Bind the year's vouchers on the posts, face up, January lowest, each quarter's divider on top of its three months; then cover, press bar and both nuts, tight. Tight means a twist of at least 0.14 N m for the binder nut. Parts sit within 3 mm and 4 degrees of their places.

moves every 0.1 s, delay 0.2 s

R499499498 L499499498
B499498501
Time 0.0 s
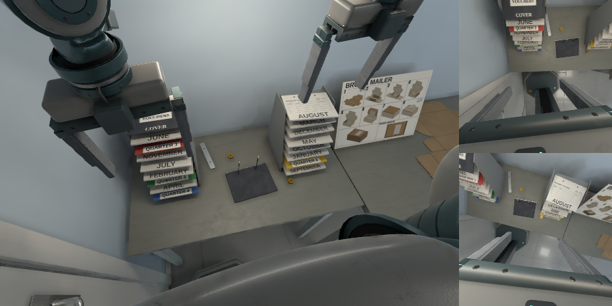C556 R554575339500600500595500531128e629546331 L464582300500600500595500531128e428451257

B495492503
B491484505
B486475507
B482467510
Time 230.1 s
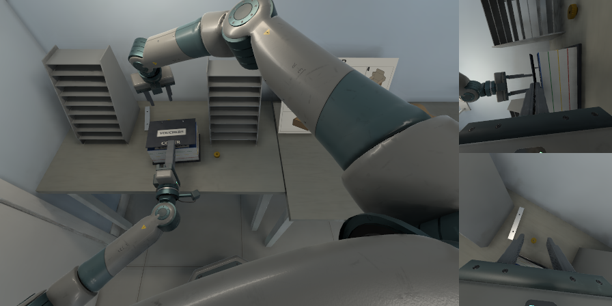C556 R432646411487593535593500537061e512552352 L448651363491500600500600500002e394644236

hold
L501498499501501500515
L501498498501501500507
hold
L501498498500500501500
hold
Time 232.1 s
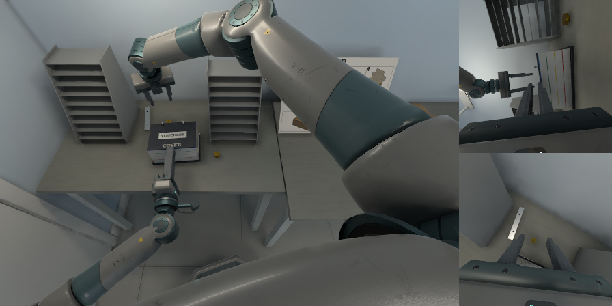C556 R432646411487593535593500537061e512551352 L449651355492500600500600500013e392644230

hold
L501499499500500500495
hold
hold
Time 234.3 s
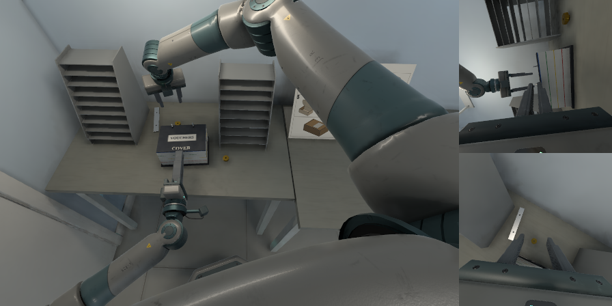C556 R444646408488593535594500533061e524546357 L459651351495500600500600500011e397647230

R532499490500503500500 L526499489500503500500 B514506512
R533498488500503500500e525488505 L527499487500503500500 B515506512
R534498488499503500500 L527499487500503500500 B515506513
R534499489499503500500 L527499488500503500500 B515506513
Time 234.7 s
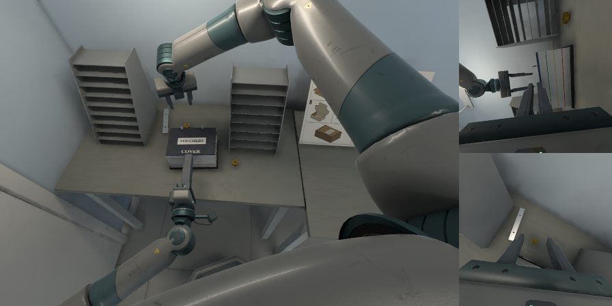C556 R454646405489593536595500530061e532542357 L467651347499500600500600500011e400648228

R533500488499503500500 L527499487500503500500 B516506513
R533499488500503500500 L527499487500504500500 B516506512
R532499488500503500500 L526499487 B515506512
R531499488500503499500 L524499488501503500500 B514506512
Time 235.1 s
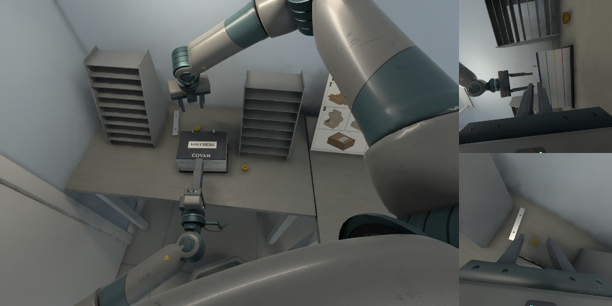C556 R465646402490593536596500527061e542538359 L476652343502500600500600500011e405650227

R529499488500503499500 L524499487501503500500e509504501 B513505511
R527499489500503500500e518493500 L522499488500503500500 B512505510
R525499489499503500500 L520499489500503500500 B511505510
R523499490 L518499490 B511504509
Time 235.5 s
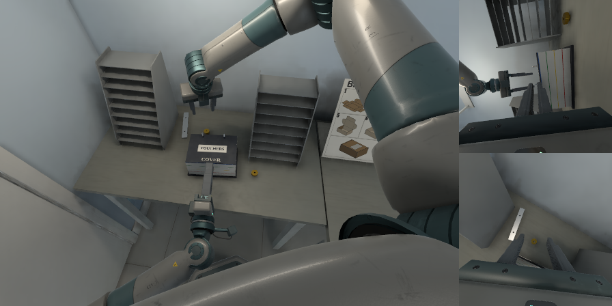C556 R476646398491593537597500523061e551536359 L484651339506500600500600500011e409651226

R520499490500502500500 L515500490500502500500 B509503508
R518499492500502500500 L514499492 B508503506
R514499493 L512499493500502500500 B506503505
R510498495 L509499494 B505502504
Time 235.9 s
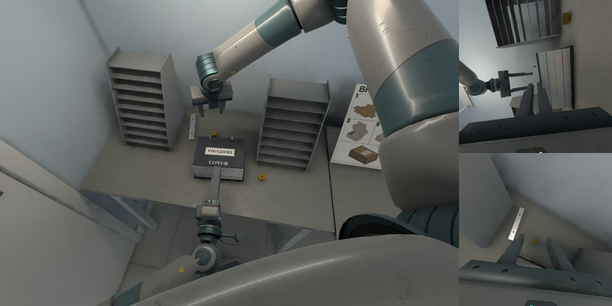C556 R484646394492593537598500521061e557533359 L490652335508500600500600500011e412652225

R507499496 L505499495 B503501503
R504499497 L503499497
hold
R501499498 L501499499
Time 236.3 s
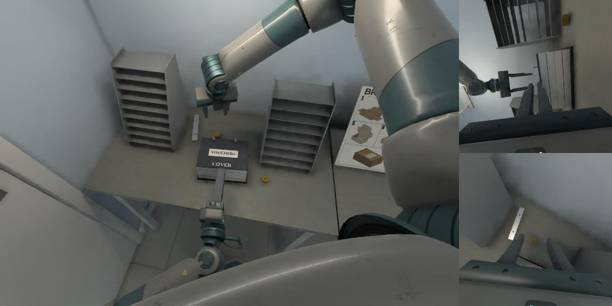C556 R487646393492593537598500520061e560533359 L493652334510500600500600500011e413653225

hold
hold
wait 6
R494502502495505500505e495511502
R487504504491509500510e490520503
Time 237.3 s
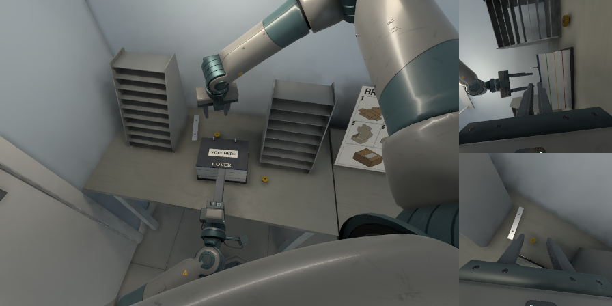C556 R487646393492593537598500520061e560533360 L493651334510500600500600500011e413653225

R482506506487513500500
R481507505486513500507
R480507507486514500500
R480509508487513500507
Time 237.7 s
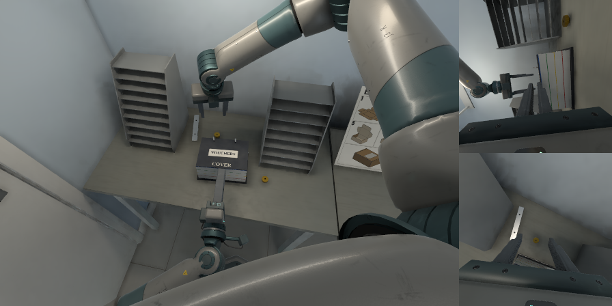C556 R484648395496596529599501511071e557538361 L493652334510500600500600500011e413653225

R478511510488512500500
R477513512489511500506
R478515512490510500500
R480517511491510500500
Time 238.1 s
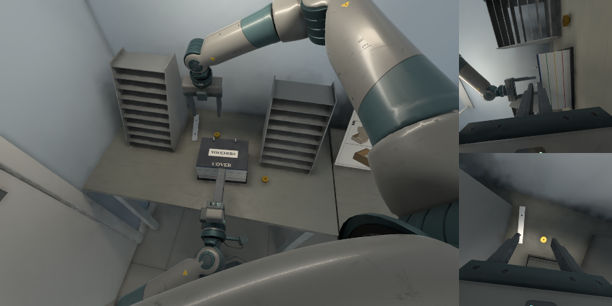C556 R477651398499599513600502494085e548545361 L493651334510500600500600500011e413653225

R486518508494507500500
R491519505
R497521502
R499523500
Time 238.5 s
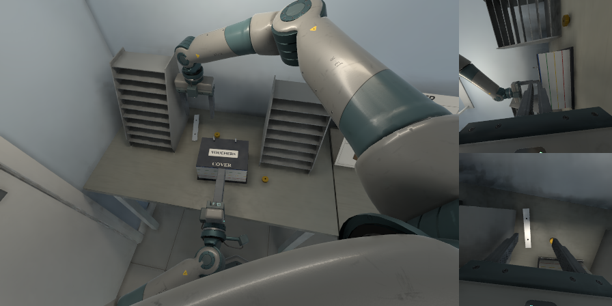C556 R470657402500600500598500482091e536556359 L494651334510500600500600500011e414653225

R500524499
R501522499
R501515499
hold
